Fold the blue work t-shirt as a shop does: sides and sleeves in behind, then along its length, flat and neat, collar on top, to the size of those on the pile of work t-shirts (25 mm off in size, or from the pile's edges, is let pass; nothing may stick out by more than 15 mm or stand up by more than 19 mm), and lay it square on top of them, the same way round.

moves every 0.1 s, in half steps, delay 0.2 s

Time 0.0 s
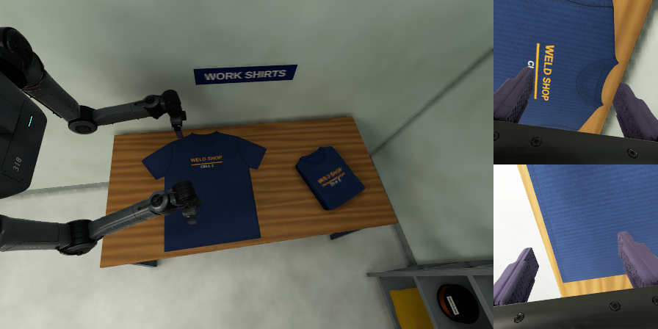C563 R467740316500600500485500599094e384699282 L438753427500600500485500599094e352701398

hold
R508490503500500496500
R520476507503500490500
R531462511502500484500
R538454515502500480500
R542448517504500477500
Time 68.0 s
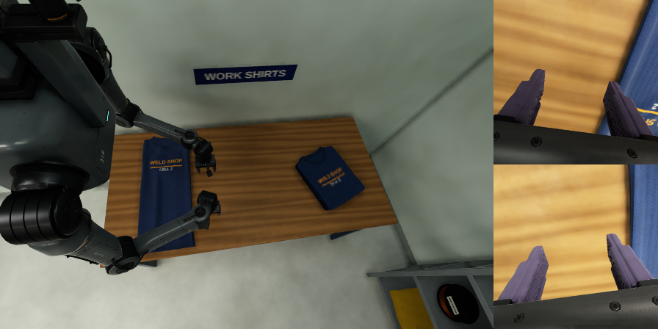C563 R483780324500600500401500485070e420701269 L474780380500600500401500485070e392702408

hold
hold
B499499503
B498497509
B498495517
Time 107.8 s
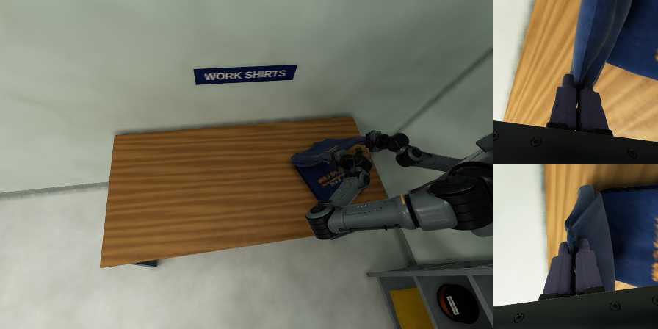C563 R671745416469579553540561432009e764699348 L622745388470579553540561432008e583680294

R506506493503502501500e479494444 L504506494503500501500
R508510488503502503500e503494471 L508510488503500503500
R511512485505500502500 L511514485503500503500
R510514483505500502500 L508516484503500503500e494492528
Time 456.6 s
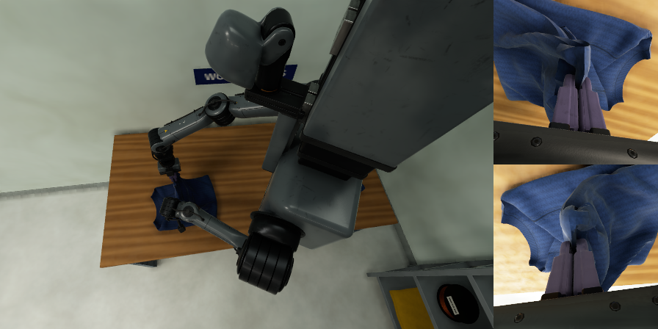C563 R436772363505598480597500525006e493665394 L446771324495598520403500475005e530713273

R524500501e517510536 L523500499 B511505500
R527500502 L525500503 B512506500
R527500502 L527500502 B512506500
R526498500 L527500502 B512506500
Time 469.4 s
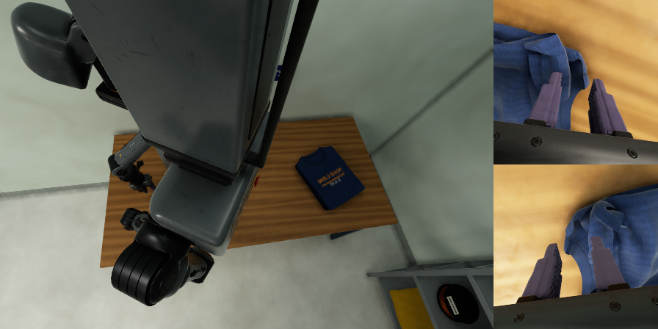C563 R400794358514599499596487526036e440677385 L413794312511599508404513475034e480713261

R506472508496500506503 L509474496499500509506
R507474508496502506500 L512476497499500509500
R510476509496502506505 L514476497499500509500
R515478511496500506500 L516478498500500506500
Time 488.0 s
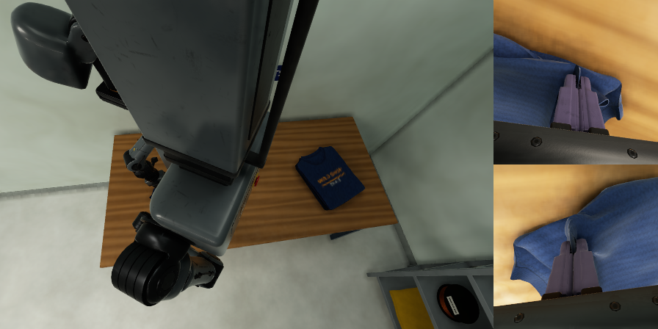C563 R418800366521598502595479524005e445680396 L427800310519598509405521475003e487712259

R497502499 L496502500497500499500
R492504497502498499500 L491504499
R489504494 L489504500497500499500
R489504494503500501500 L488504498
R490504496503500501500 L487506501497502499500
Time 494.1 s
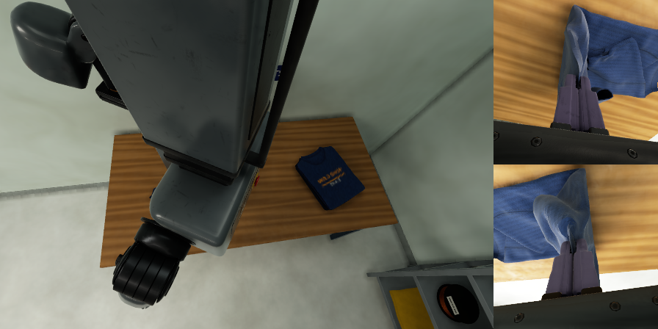C563 R475749380506598480597499525005e504648453 L490743327495598520403500475003e441711245

R497500499 L497500499 B499500500
hold
R497500499 L497500499 B498499500
R494500500 L494500500 B498498500
R494500500 L494500500 B497498500
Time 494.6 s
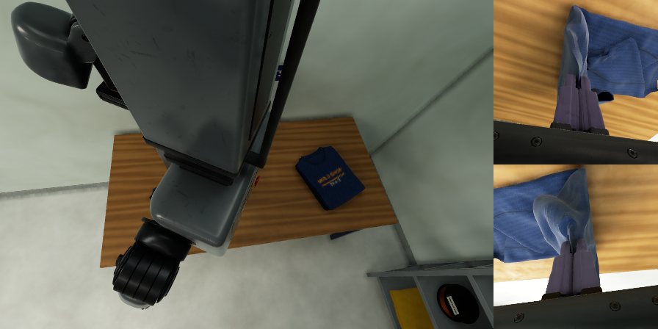C563 R475749380506598480597499525005e504649452 L490743327495598519403500475003e441711245

R491500499 L493500499 B497498500
R492500497 L492500497 B496498500
R490500497 L491498499 B496498500
R488500498 L491498499 B496497500
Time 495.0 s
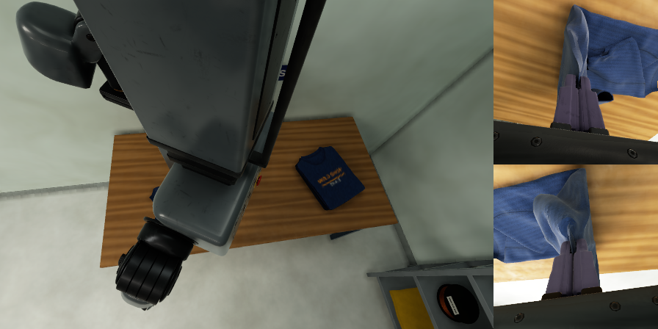C563 R475749380506598480597499525005e504649453 L490743327495598519403500475003e443711244

R487498499 L488500498 B495497500
R487498499 L487500499 B494497500
R488500496 L488500496 B494496500
R486500497 L484500498 B494496500
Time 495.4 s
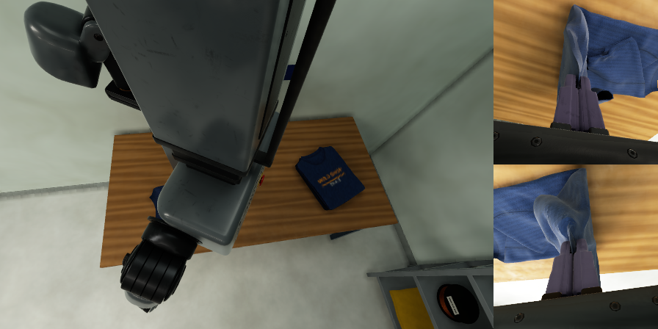C563 R475749380506598480597499525005e504649453 L490743327495598520403500475003e445710242

R483500501 L482500499 B493496500
R483500496 L483500496 B492496500
R483500496 L483500496 B492495500
R482500499 L480500498 B492495500
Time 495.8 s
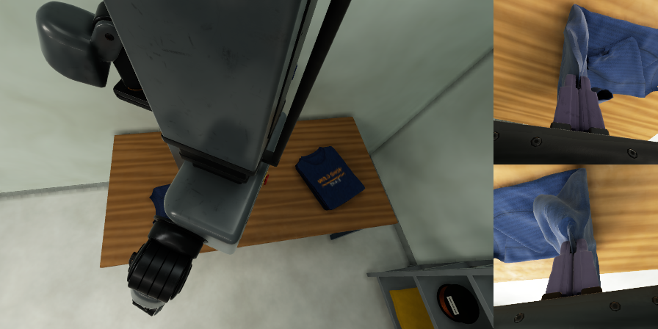C563 R475749380506598480597500525005e504650453 L490743327495598519403500475003e449710239

R480500498 L480500498 B491495501
R479500496 L479500496 B491495501
R479500496e474496495 L480500498 B491494500
R477500496 L476500499 B490494500
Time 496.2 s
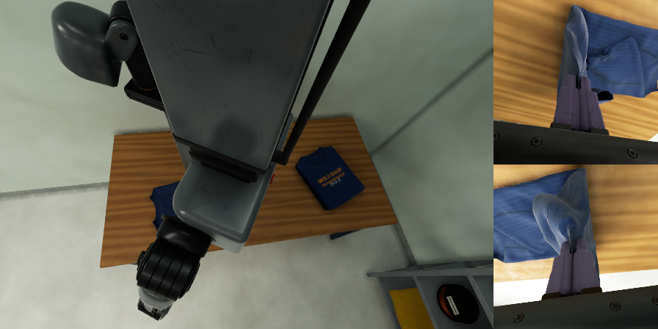C563 R475749380506598480597499525005e504650452 L490743327495598519403500475003e454709236

R476500499 L477500496 B490494500
R476500495 L478500494 B489494500
R474498495 L472500496 B489493500
R474500495 L474500495 B489493500
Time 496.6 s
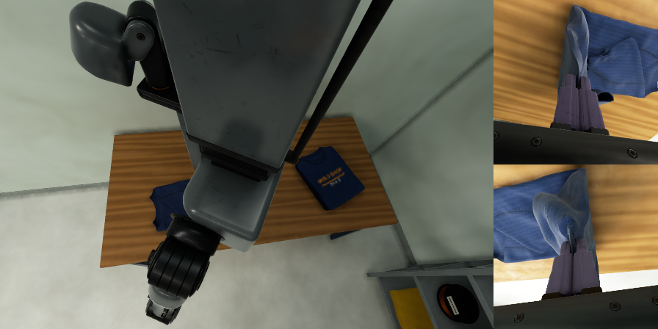C563 R475749380506598480597499525005e505650452 L490743327495598519403500475003e461709234

R475500497 L474500495 B488493500
R472500496 L472498496 B488493500
R472500496 L472498496 B488493500
R470500495 L468500496 B488493500
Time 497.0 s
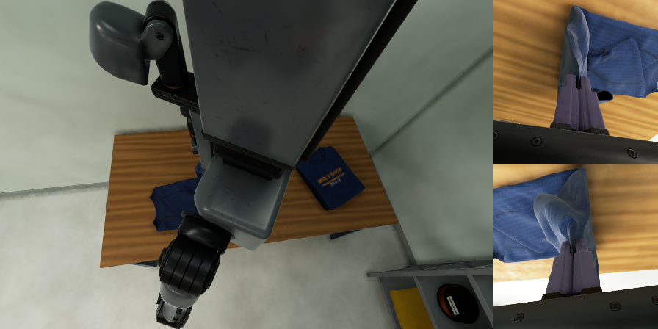C563 R475749380506598480597499525005e506651452 L490743327495598519403500475003e470708231

R470500495 L470500495 B487493500
R470500495 L471500497 B487492500
R470500495 L468500496 B486492501
R469498498 L468500496 B486492501
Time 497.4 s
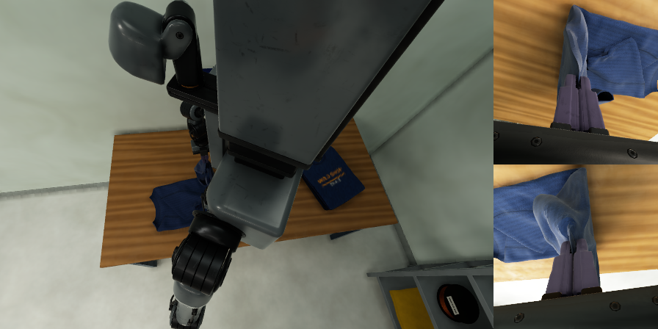C563 R475749380506598480597499525005e507651450 L490743327495598519403500475003e480708229

R470500495 L470500495 B486492500
R468500496 L468500496 B486492500
R467500494 L468500496 B486492500
R467500494 L465500495 B486491500
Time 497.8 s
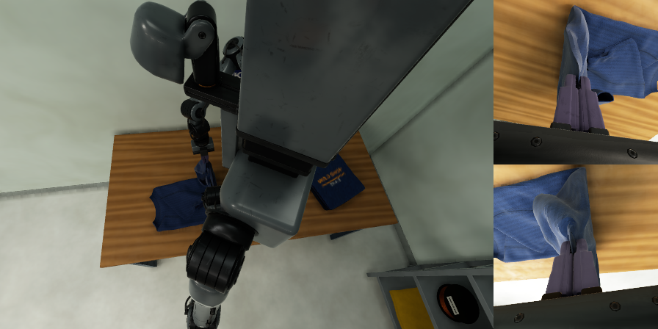C563 R475749380506598480597499525005e509651449 L490743327495598520403500475003e493708228

R467500494 L465500495 B486491500
R466498497 L467500494 B486491500
R465498495e476492488 L465500495 B485492500
R465500495 L464500495 B485492500
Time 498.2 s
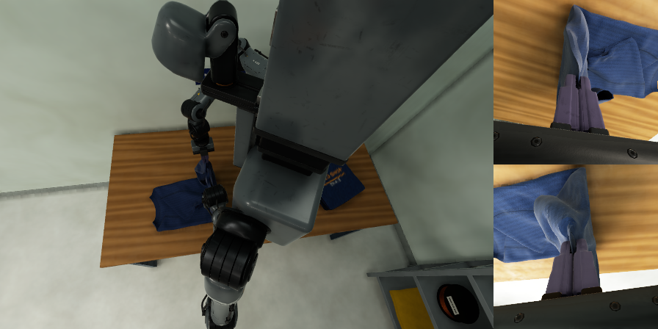C563 R475749380506598480597499525005e511652448 L490743327495598520403500475003e506708229

R467500494 L467500494e516504508 B485491500
R465500495 L465500495e515504511 B485491501
R466500497 L465500495e516504513 B485491501
R465500495 L465500493e515504515 B485491500
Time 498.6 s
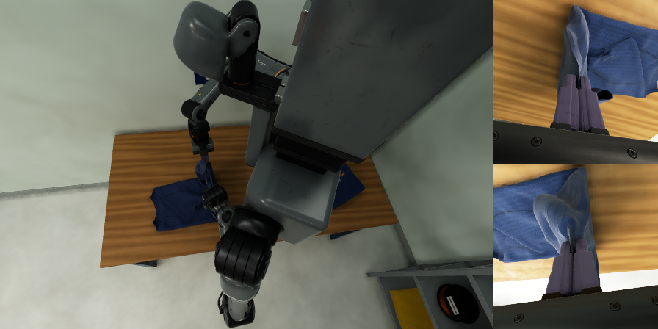C563 R475749380506598480597499525005e513651445 L490743327495598520403500475003e519709233

R465500495 L465500495e513506516 B485491500
R465498495 L466500497e512506519 B485491500
R465498495 L465500493e510506520 B485491500
R465500495 L465500493e508504520 B485491500
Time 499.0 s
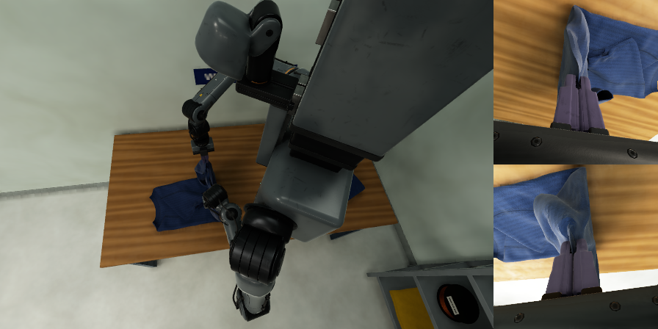C563 R475749380506598480597499525005e516651443 L490743327495598520403500474003e531711238

R465502495 L465500495e506504521 B485491500
R465500495 L465500495e504504520 B485491500
R467500494 L465500495e502506521 B485492500
R467500494 L465498495e500506522 B486492500
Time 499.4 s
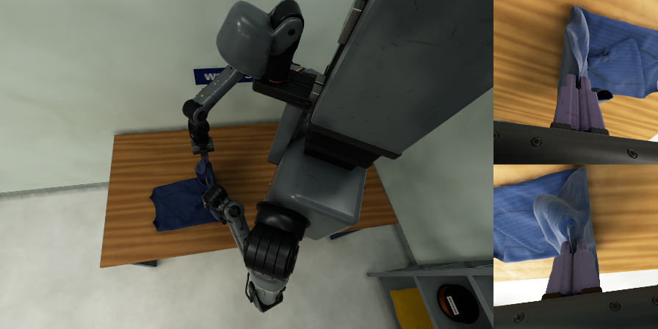C563 R475749380506598480597499526005e519651440 L490743327495598520403500474003e540712244

R467498494 L467498494e498506522 B486491501
R466498497 L466500497e498504522 B486491501
R466500497 L468500496e496504521 B485492500
R467500494 L467500494e493504520 B486492500
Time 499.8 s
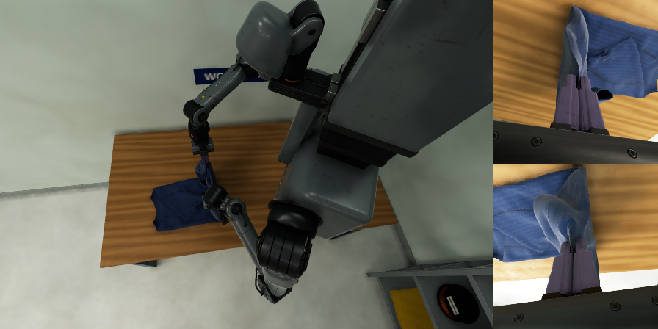C563 R475749380506598480597499526005e522650437 L490743327495598520403500474003e548713251

R467500494 L467500494e493504520 B486492500
R468500496501502502500 L468500496e493504520 B486492500
R470500495 L470500495e491504519 B486492500
R470500495 L469500493e491504519 B487492500
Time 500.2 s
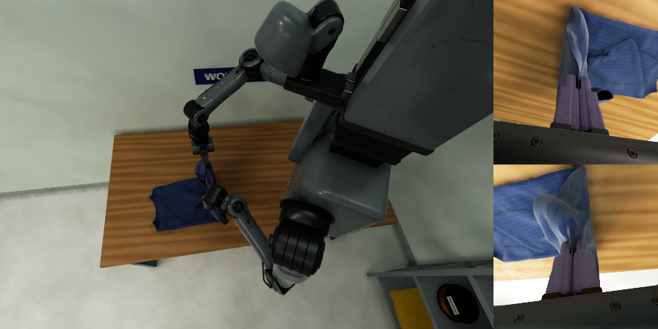C563 R475749380506598480597499525005e525650433 L490743327495598520403500474003e554714257

R470498495 L470500495e491502519 B487492500
R470498495 L470498495e488502518 B487492500
R472500494 L472500496e488502518 B488492500
R472502496 L472500496e488502518 B488493500
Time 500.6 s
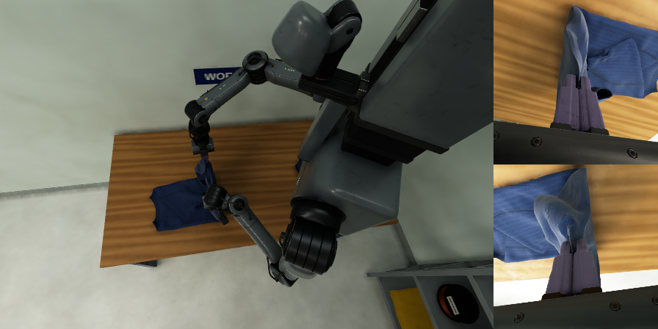C563 R475749380505598480597500525005e528650429 L490743326495598520403500474003e559714262

R472500496 L472500496e487502516 B488493501
R474500495 L474500494e487500516 B488493501
R475500497 L474500495e487500516 B489493500
R475500497 L475500497e486500514 B489494500
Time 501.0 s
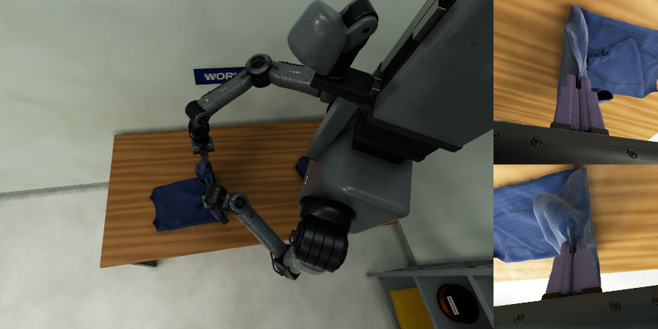C563 R475749379505598480597500525005e530650424 L490743326495598519403500474003e562715267

R475500497 L475500497e486502512 B490494500
R476500495 L476498495e486500512 B490494500
R477500496 L477498496e487500512 B490494500
R480498498 L479500496e487500512 B490495500
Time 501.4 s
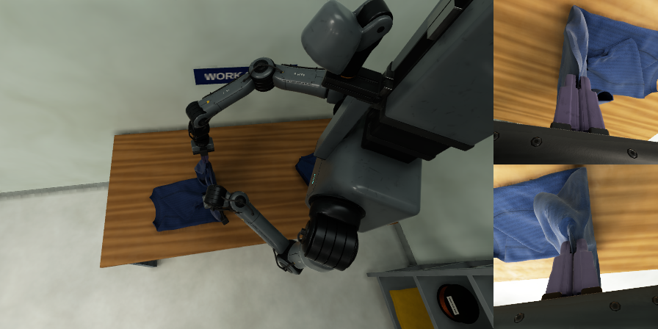C563 R475749380505598480597500525005e533650419 L490743326495598519403500474003e565715271

R481500497 L481500497 B491495500
R480500498 L480500498 B492495500
R480500498 L480500498 B492495500
R481500497 L481500497 B492495500
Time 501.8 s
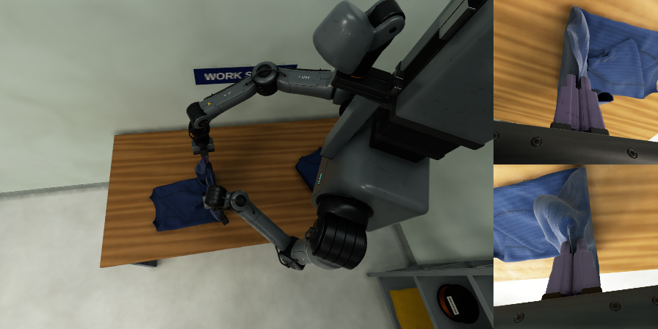C563 R475749380505598480597500525005e535650414 L490743326495598519403500474003e567715274

R485500495 L485500495 B492495500
R484500498 L484498498 B493496500
R484500498 L484498498 B494497500
R486500497 L486500497 B494497500
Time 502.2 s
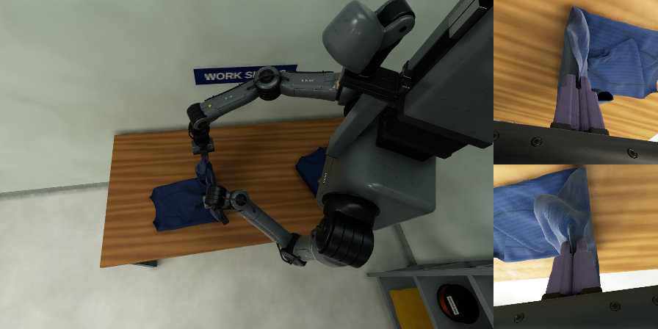C563 R475749380505598480597500525005e537650408 L490743326495598519403500474003e568715276

R488500496 L488500498 B494496500
R489500500 L489500500 B495497500
R489500500 L488500498 B496497500
R488500498 L488500496 B496498500
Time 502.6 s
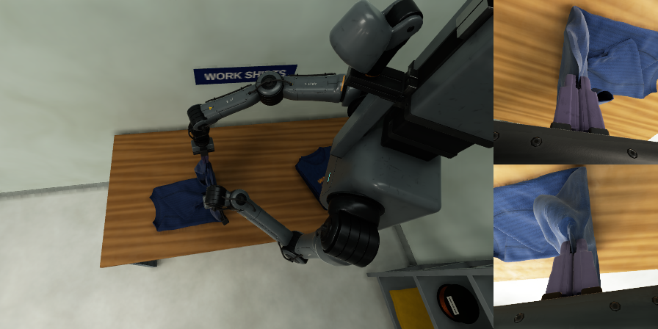C563 R475749380505598480597500525005e539651403 L490743327495598520403500474003e569715278

R493500499 L493500499 B496498501
R493500499 L495500498 B497498500
R493500499 L493500499 B498498500
R494500500 B498499500
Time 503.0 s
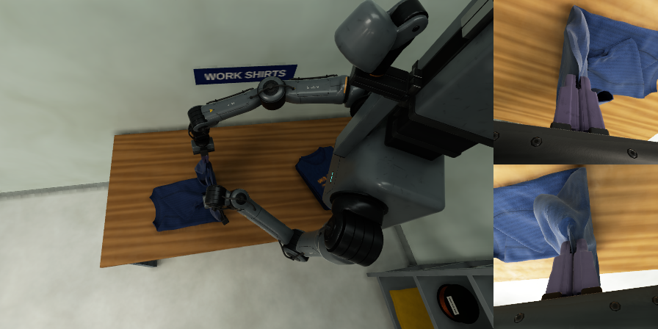C563 R475749379505598480597500525005e540651398 L490743326495598519403500474003e570715279

L496498500 B498499500
R499500498
R498498501 L498500501
hold
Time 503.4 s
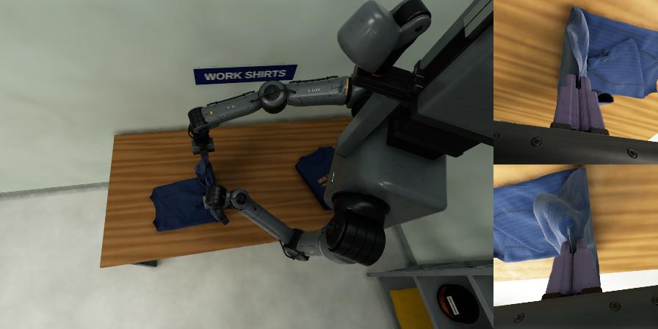C563 R475749380505598480597500525005e541652396 L490743326495598519403500474003e570714280

hold
hold
hold
hold
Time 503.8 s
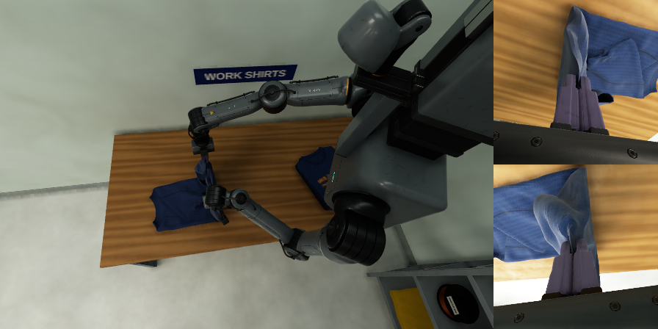C563 R475749380505598480597500525005e541652396 L490743326495598519403500474003e570714280

hold
hold
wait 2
R517504504 L517504504
R532508509 L533506508
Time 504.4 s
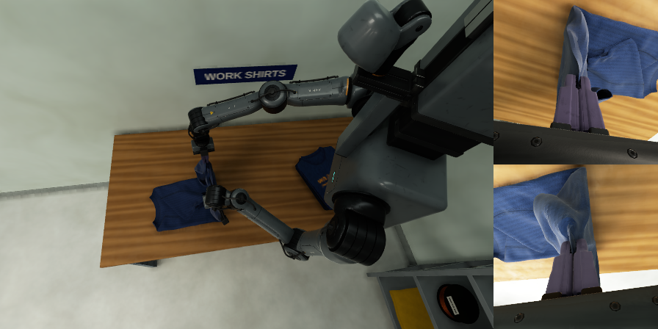C563 R475749380505598480597500525005e541652396 L490743326495598519403500474003e570714280

R541508516 L545510514
R544508512 L547512513
R546512511 L550516512
R548516513 L553518513
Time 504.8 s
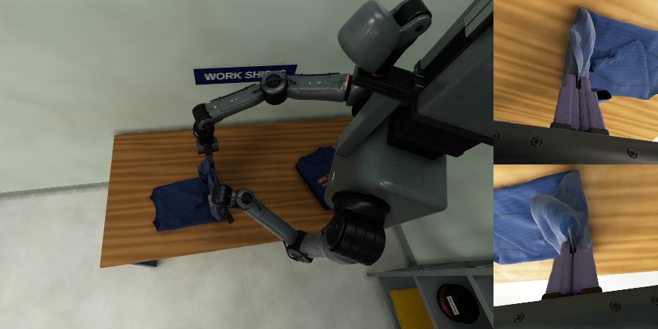C563 R482750382505598480597500525005e544652414 L497745328494598519403499474003e577715277

R554518515 L556520516
R555520514 L558522515502502499500
R555522514 L560524514
R555526514 L561526516
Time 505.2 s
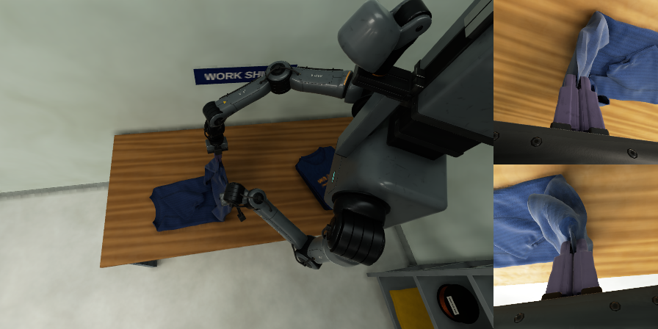C563 R493754385505598480597500525005e551654427 L509749332494598520403500474003e585715272

R555528514 L558530515
R555530514 L558534515
R554532515 L556536516
R551536514503500501500 L555538514497500499500
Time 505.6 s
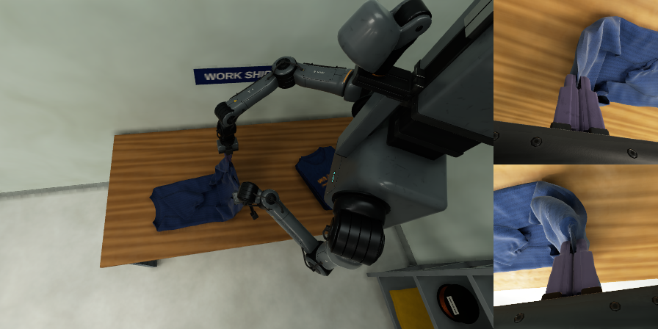C563 R505759388505598480597500525005e558658437 L522755335495598520403500475003e593714267

R551542514505500502500 L554542515496500500500
R548546513505500502500 L551548514495500498500
R548548513505500502500 L550554512495500498500
R545550514507500501500 L548556513495500498500
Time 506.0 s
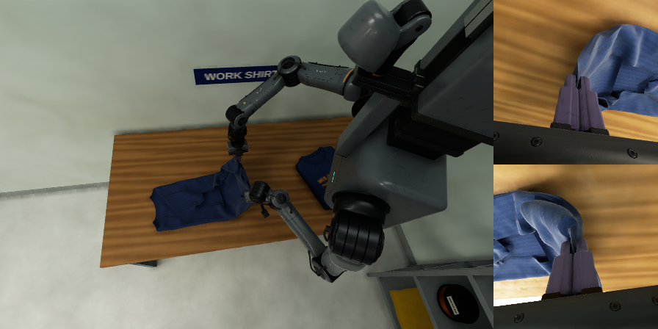C563 R517768391504598483597500525005e565663442 L534764338495598518403500475003e595713262

R544552512e517520504 L546556511496500500500
R541552511505500502500e516520502 L543556510496500500500
R539552510505500502500 L541556511495500498500
R538550508505500502500 L541554509493500499500
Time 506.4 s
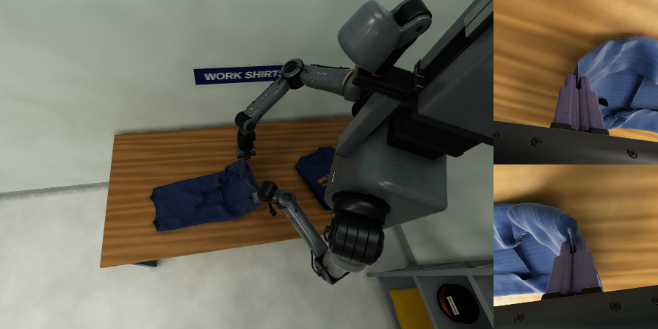C563 R527779394504599487597500525005e569668443 L545777341496599514403500475003e598712262

R533546508507500506500 L536550509493500503500e496504512
R531544507506500508500 L532546509493500505500
R529542508504500509500 L530544509492500506500
R525540509505500511500 L525544507492500507500
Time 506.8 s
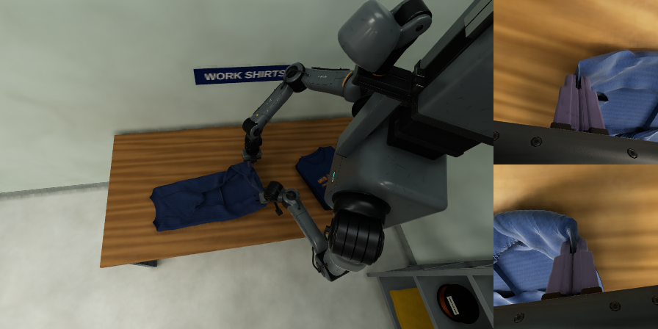C563 R535790395500600491597502525005e574673443 L553789343496600509403498475003e598713265

R522536506505500511500 L522542506492500507500
R523534504504500509500 L524538505492500506500
R519532505504502509500 L519534505493500505500
R517530504501502508500 L517532504493498505500
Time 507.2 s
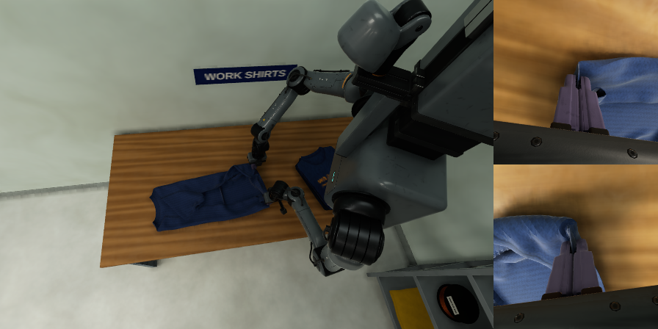C563 R540799397493600494596508525005e579677444 L559798345491600502404492475003e595713269

R514528503501500508500 L517530504493500505500
R512522504502500506500 L513524505495500504500
R508512503502500504500 L505514502
hold
